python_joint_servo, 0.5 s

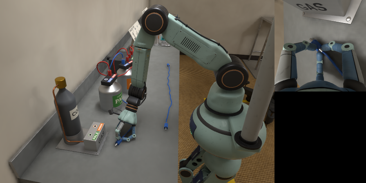R joints 0 49 122 102 39 8, 434 150 827, 21 61 -76, -24 -72 -65, 15, tips 0 -19 132, 13 5 132, -12 5 130. Torso joints 316. Base. Camera 228 778 1516, 16 -83 -53, -98 -20 1
arm.servo_j([0.007, 0.847, 2.124, 1.785, 0.680, 0.134])
arm.gripper.move(0.015)
arm.move_thumb(0.000, -0.019, 0.132)
arm.move_index(0.013, 0.005, 0.132)
arm.move_middle(-0.012, 0.005, 0.130)
torso.move(0.316)
base.move(0.000, 0.000, 0.000)

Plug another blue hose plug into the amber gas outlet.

arm.servo_j([0.004, 0.800, 2.139, 1.748, 0.678, 0.186])
arm.gripper.move(0.000)
arm.move_thumb(0.000, -0.014, 0.131)
arm.move_index(0.008, 0.004, 0.129)
arm.move_middle(-0.008, 0.005, 0.129)
